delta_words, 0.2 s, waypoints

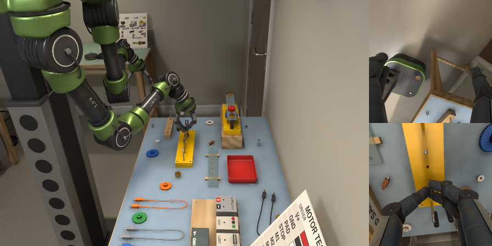R -35 757 1223, -5 100 3, -100 -5 8, 0, tips 0 -8 145, 12 6 146, -12 8 147. L -296 737 1673, -1 100 -1, 96 1 26, 126, tips 0 75 145, 12 -74 147, -12 -74 147. Base. Camera 851, -3 51 86, 100 5 0

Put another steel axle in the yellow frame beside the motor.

R right 1 down 1 away 1t500502499i500499500m500495498 L right 0 tipaway 0 B500500500
